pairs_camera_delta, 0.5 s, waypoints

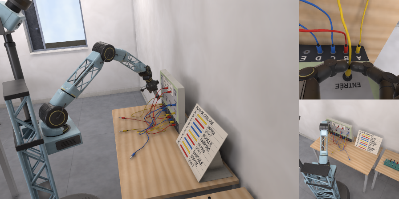R 70 -16 2086, 40 76 50, -24 -44 86, 2, tips 0 -14 158, 30 124 157, 0 12 159, -30 123 158. Base. Camera 888, -7 -93 -37

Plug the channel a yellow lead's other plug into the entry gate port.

position x=+17 y=-3 z=+3 rotation rx=+0.0 ry=-0.1 rz=-0.3 grip=-2 thumb thumb_x=+0 thumb_y=+12 thumb_z=-8 index index_x=+0 index_y=-15 index_z=+12 middle middle_x=+0 middle_y=-19 middle_z=-11 ring ring_x=+0 ring_y=-15 ring_z=+11 | base forward=+0 left=+0 turn_left=+0.1
